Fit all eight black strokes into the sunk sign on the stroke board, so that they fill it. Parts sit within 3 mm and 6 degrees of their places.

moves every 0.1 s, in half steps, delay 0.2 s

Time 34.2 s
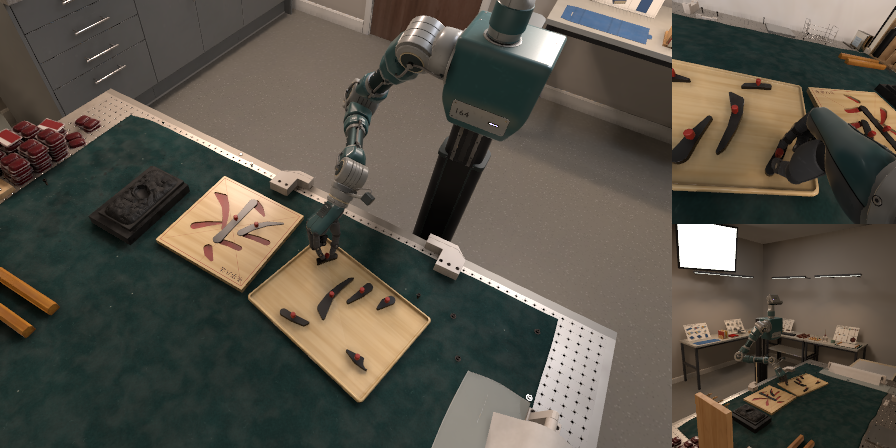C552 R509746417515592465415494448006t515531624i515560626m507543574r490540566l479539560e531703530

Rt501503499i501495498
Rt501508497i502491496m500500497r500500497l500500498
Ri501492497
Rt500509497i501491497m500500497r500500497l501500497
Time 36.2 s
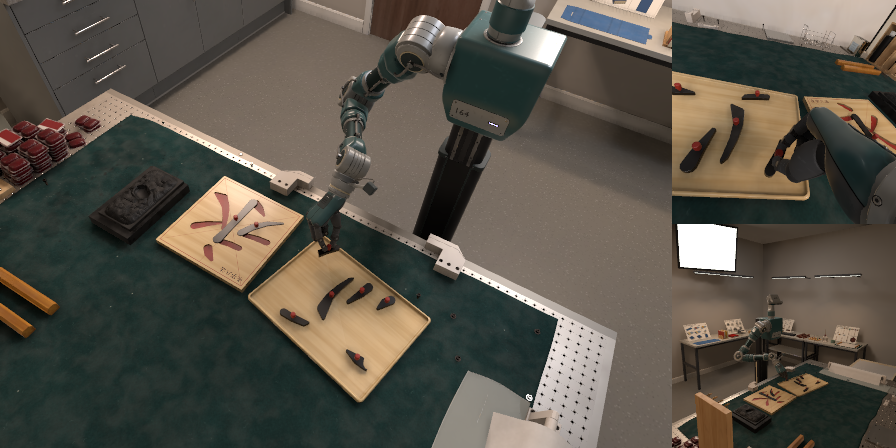C552 R509737417515592465415494448002t515533624i516556626m507544567r490541560l479540554e527701530

R493496501500504500500
R477494503500508500500
R452492505500518500500
R431492509500526500500
R410494511500534500500e491508481
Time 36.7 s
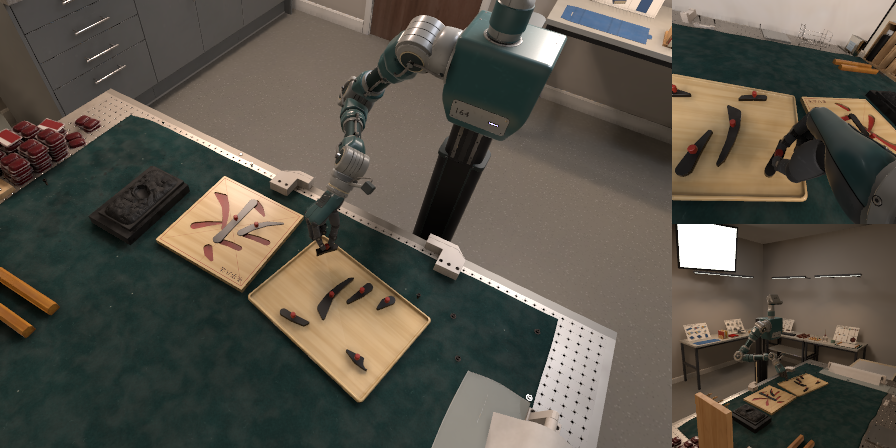C552 R507736418514592464413494450002t515533624i516556626m507544568r490541561l479540554e527701530

R394496513500540500500e486510472
R385498513502542501500e486514463
R387498514502542501500e486516457
R388498512502544501500e482514451
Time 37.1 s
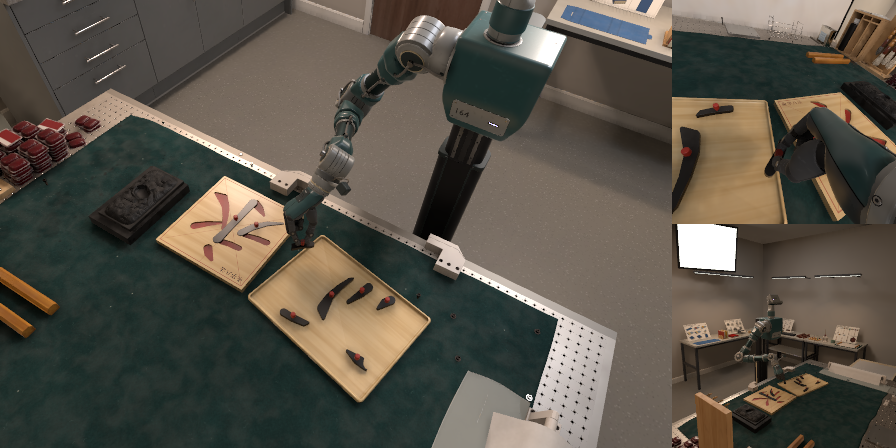C552 R489735419506592462404495471002t515533624i516556626m507544568r490541561l479540554e526703526

R390498513500544500500t500508498i501493498r500501499
R394500513500540500500i501492498m500500499
R403504512502536501500t501509498m500501498r500501498l500501499
R422508509502530501500i501491497
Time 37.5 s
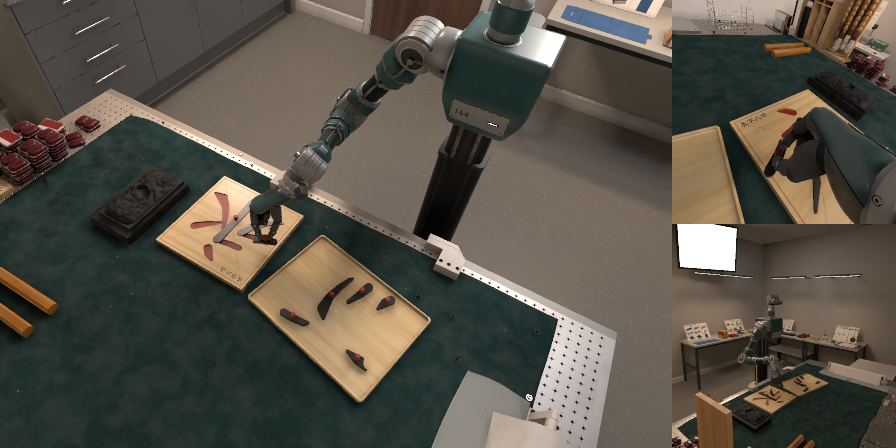C552 R465735422495593463400495501002t515533624i516556626m507544568r490541560l479540554e522706517

R442512507500524500500m500501498r499501498l500501498
R464516506500516500500e487500479
R481518505500510500500t501507498i501494498
R493518501t501506498m500499501r500499501l500499501
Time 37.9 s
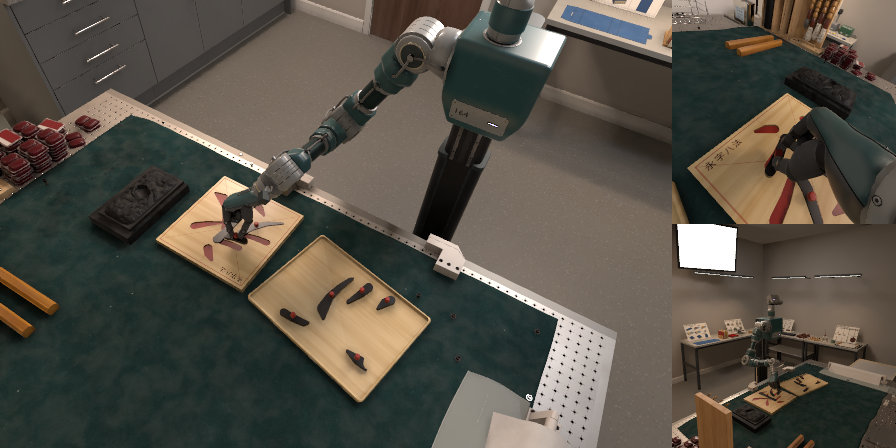C552 R447737424488593465403496522002t515533625i516556626m507545566r490542558l478541553e519707507

R500514500m500499502r500499502
R502510501501500503500l501499502
hold
hold
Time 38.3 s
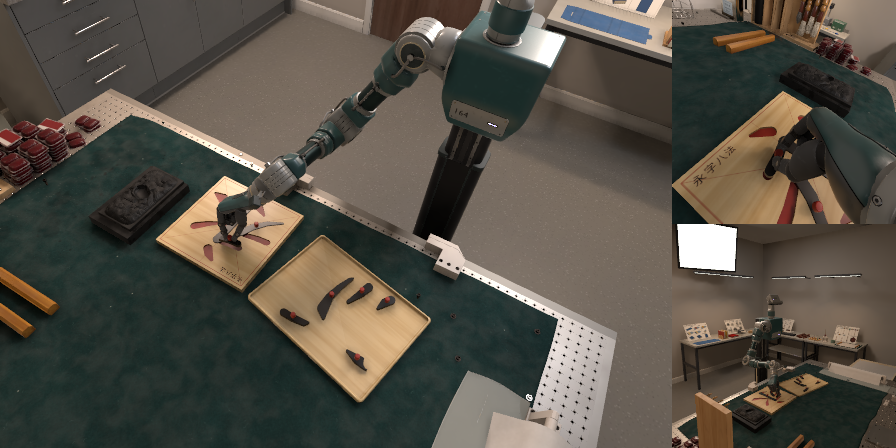C552 R444741424487593466404496527002t515533624i516556626m507544566r490542559l478540553e518708505

hold
R504504500
R504508500499502502500
R503510499
